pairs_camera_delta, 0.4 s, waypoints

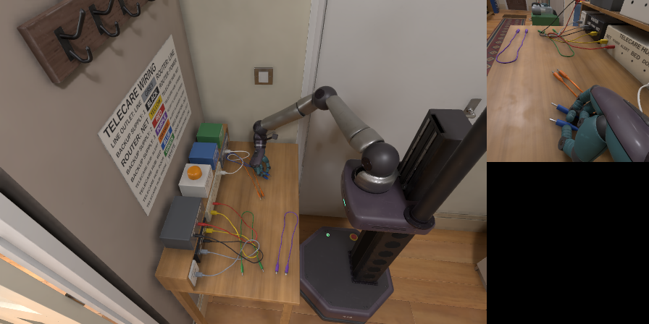R 115 64 1358, 44 81 39, -63 59 -50, 0, tips 17 35 107, 19 55 106, 6 43 64, -10 41 58, -21 41 52. Base. Camera 1845, -6 -68 -73

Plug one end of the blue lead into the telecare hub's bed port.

position x=+12 y=-9 z=+8 rotation rx=+0.2 ry=+0.1 rz=-0.2 grip=+1 thumb thumb_x=+1 thumb_y=+9 thumb_z=-5 index index_x=+1 index_y=-5 index_z=-3 middle middle_x=+0 middle_y=+0 middle_z=+0 ring ring_x=-1 ring_y=+2 ring_z=-2 little little_x=+0 little_y=+0 little_z=+0 | base forward=+0 left=+0 turn_left=+0.0
